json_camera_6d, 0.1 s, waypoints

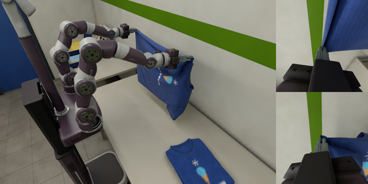R 261 -180 854, 94 -13 30, -1 90 43, 4. L -26 -480 1253, 78 -32 54, -15 75 65, 2. Base. Camera 1034, -5 -78 -63
{"right": {"position": [0.261, -0.180, 0.854], "rotation": [0.328, 0.410, -0.851, -0.015, 0.903, 0.430], "gripper": 0.004}, "left": {"position": [-0.026, -0.480, 1.253], "rotation": [0.607, 0.586, -0.537, -0.146, 0.746, 0.649], "gripper": 0.002}, "base": [0.000, 0.000, 0.000]}

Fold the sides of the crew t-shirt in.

{"right": {"position": [0.270, -0.185, 0.866], "rotation": [0.326, 0.408, -0.853, -0.016, 0.904, 0.426], "gripper": 0.000}, "left": {"position": [-0.018, -0.482, 1.267], "rotation": [0.610, 0.582, -0.538, -0.143, 0.748, 0.648], "gripper": 0.000}, "base": [0.079, 0.041, -0.009]}
